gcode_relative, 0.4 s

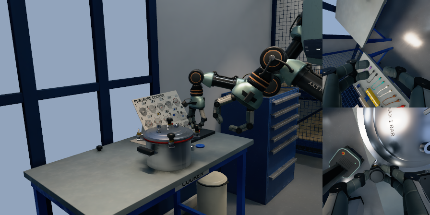R 562 -188 187, 0 0 -100, 73 -69 0, 21, tips 0 -20 145, 12 17 147, -12 19 146. L 437 282 319, 58 0 -81, -81 0 -58, 25, tips 0 22 130, 12 -20 131, -12 -20 130. Base. Camera 438 1131 556, 21 -96 -20, -98 -21 -4

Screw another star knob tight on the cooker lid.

T1 G91 G1 X0.0 Y-0.4 Z0.3 A0.0 B0.0 C-2.2 S4.1
T1 M100 (thumb) 0.0 8.8 -3.9
T1 M100 (index) 0.0 -6.8 -2.7
T1 M100 (middle) 0.0 -6.8 -2.9
